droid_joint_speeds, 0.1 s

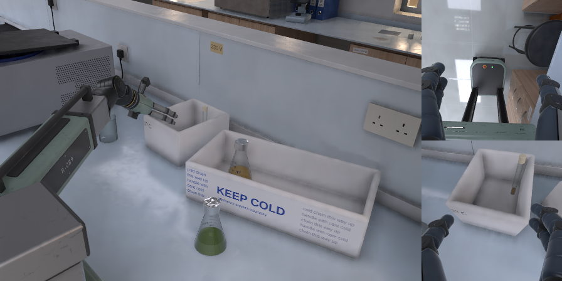R joints 54 96 79 -20 -47 115, 397 -757 188, 23 -75 -62, -95 -30 1, 110, tips 0 -64 146, 12 63 147, -12 63 147. L joints -21 116 180 0 -115 111, 558 -24 304, 1 0 -100, 0 -100 0, 126, tips 0 75 145, 12 -74 147, -12 -74 147. Torso joints 670. Camera -532 -91 718, 62 -62 -48, -69 -72 2

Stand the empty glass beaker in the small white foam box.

[-0.32, -0.07, 0.103, -0.06, -0.05, 0.13, 0.12, 0.000, 0.000, 0.000, 0.000, 0.000, 0.000, 0.000, 0.000, 0.000, 0.00, 0.00, 0.000, 0.00, 0.00, 0.00, 0.00, 0.000, 0.000, 0.000, 0.000, 0.000, 0.000, 0.000, 0.000, 0.000, 0.000]
